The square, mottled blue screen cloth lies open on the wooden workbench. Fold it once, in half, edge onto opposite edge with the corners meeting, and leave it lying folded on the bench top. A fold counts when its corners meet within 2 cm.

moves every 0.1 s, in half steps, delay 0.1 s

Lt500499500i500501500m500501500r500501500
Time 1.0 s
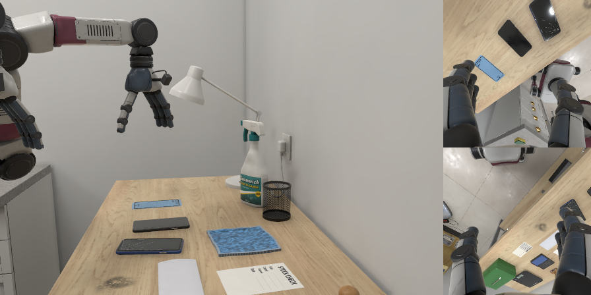C510 R392528423500600500561500579126t500425645i523574647m500574647r477574647e335489372 L447526500500600500439500421126t500576645i523426647m500426647r477426647e380477458

L511508493500504500500t500491500i500509500m500509500r500509500e512510491
L530522485501510498500t500488500i500512500m500512500r500512500e531528475
L550538474502518497500t500489500i500511500m500511500r500511500e547544465
L565548464503524495500t500491500i500511500m500511500r500511500e547542472
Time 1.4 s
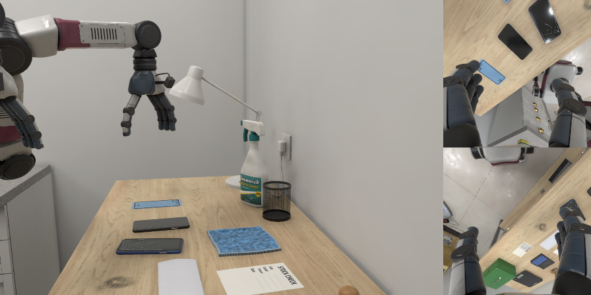C510 R392528423500600500561500579126t500425645i523574647m500574647r477574647e334489372 L451529498501600500435501424113t500566645i523436647m500436647r477436647e383480456

L573552460503526495500t500493500i500511500m500511500r500511500
L575552461503526495500t500494500i500511500m500511500r500511500
L575554461503526495500t500494500i500511500m500511500r500511500
L577556457501526494500t500493499i500511500m500511500r500511500
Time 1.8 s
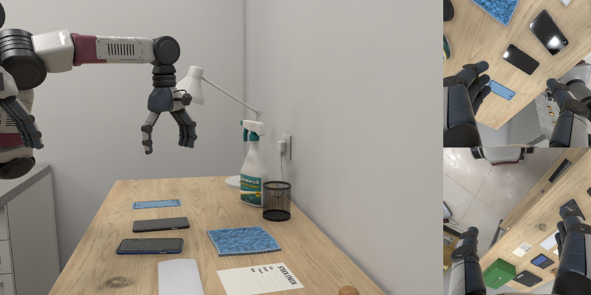C510 R392528423500600500561500579126t500425645i523574647m500574647r477574647e334489372 L466540490504600502422504438092t500559646i523449647m500449647r477449647e393487452

L575556456501526494500t500492499i500511500m500511500r500511500e543534498
L574554458501526494500t500491500i500511500m500511500r500511500e543538498
L575554461501528494500t500491500i500512500m500512500r500512500
L576554459501528494500t500490500i500512500m500512500r500512500
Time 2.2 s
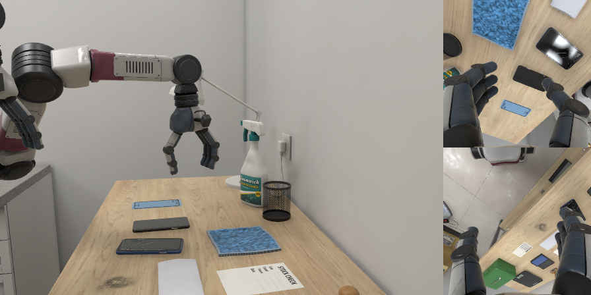C510 R392528423500600500561500579126t500425645i523574647m500574647r477574647e335490371 L482552481507600503412508454071t500550645i523462647m500462647r477462647e402494452

L576552459502526492500t500490500i500511500m500511500r500511500
L576552459502526492500t500490500i500506500m500506500r500506500
L568548464501524494500t500489500i500504500m500504500r500504500
L554540472500520496500t500488500
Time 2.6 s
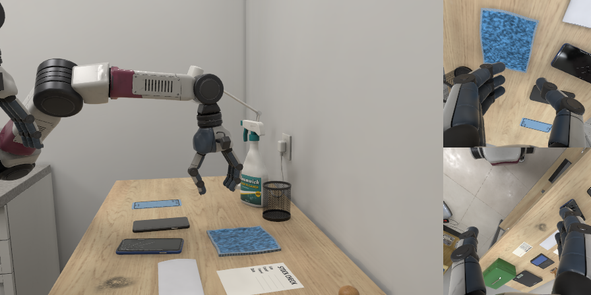C510 R392528423500600500561500579126t500425645i523574647m500574647r477574647e335490371 L498563473511599503405512472049t500540645i523473647m500473647r477473647e412502455

L534522483500512496500t500499499
L514508492t500492498i500505499m500505499r500505499
Lt500495500i500500499m500500499r500500499
Lt500492499i500503499m500503499r500503499
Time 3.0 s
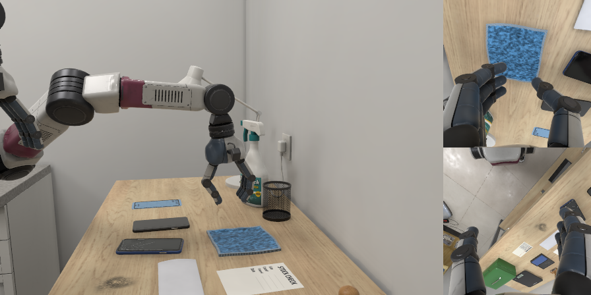C510 R392528423500600500561500579126t500425645i523574647m500574647r477574647e335490371 L504567470513599503403514479038t500532645i523476647m500476647r477476647e417507457

Lt500485496i500506498m500506498r500506498
L503504499t500499500i500498500m500498500r500498500
L513526501500500504500
L522552502499500506500i500495501m500495501r500495501
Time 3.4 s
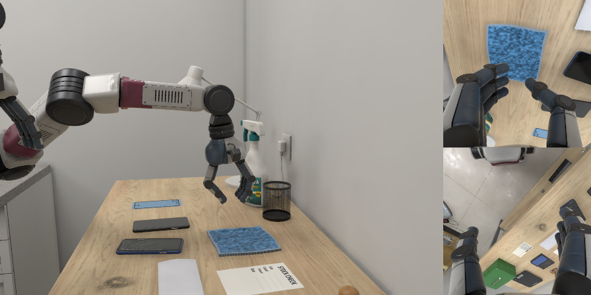C510 R392528423500600500561500579126t500425645i523574647m500574647r477574647e335490371 L504568470513599503403514479028t500523643i523478645m500478645r477478645e417507457

L528566503498502508500
L524564503498502508500
L520562502498500508500
L517560503499500506500
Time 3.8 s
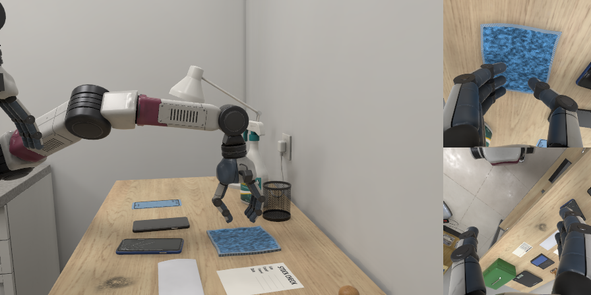C510 R392528423500600500561500579126t500425645i523574647m500574647r477574647e335490371 L509581470507600502402507480035t500527645i523474646m500474646r477474646e425516462

L511552502
L503540499
L498526499
L500518500
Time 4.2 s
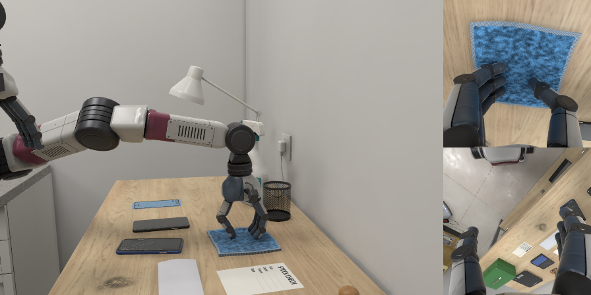C510 R392528423500600500561500579126t500425645i523574647m500574647r477574647e335490371 L511591470505600501402505480035t500527645i523474646m500474646r477474646e429523464

L500512500
L502512501
Lt500502501
hold
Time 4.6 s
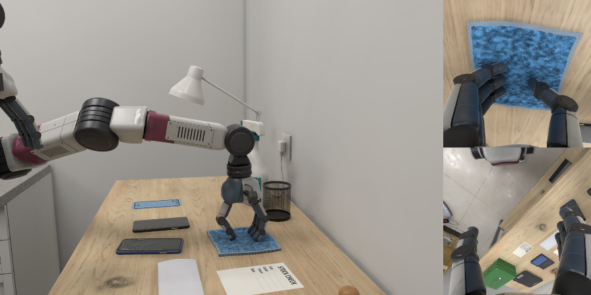C510 R392528423500600500561500579126t500425645i523574647m500574647r477574647e335490371 L511592470505600501402505480035t500526644i523474646m500474646r477474646e430523464

Lt500502502
L502510501m500500501
Li500500501
L502510501t500493501i500508501m500508501r500508501
Lt500489500i500511500m500512500r500511500
Lt500488500i500513499m500513499r500512500
Lt500493498i500504499m500505499r500504499
